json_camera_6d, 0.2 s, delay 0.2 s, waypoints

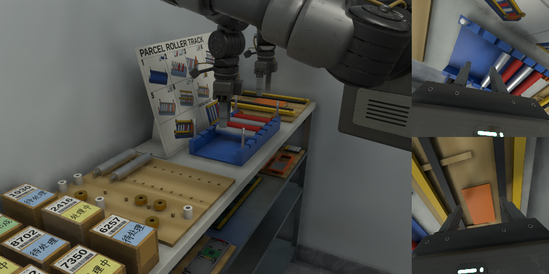R 229 -185 1405, 1 93 38, 48 -33 81, 84. L 53 -48 993, 0 92 39, 23 -38 90, 42. Camera 1247, 0 -92 -38
{"right": {"position": [0.229, -0.185, 1.405], "rotation": [-0.875, -0.176, 0.451, 0.485, -0.334, 0.809], "gripper": 0.084}, "left": {"position": [0.053, -0.048, 0.993], "rotation": [-0.972, -0.093, 0.216, 0.235, -0.376, 0.896], "gripper": 0.042}}

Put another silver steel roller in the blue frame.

{"right": {"position": [0.230, -0.185, 1.405], "rotation": [-0.873, -0.186, 0.450, 0.487, -0.337, 0.806], "gripper": 0.084}, "left": {"position": [-0.020, -0.017, 0.898], "rotation": [-0.960, 0.111, -0.256, -0.279, -0.365, 0.888], "gripper": 0.042}}
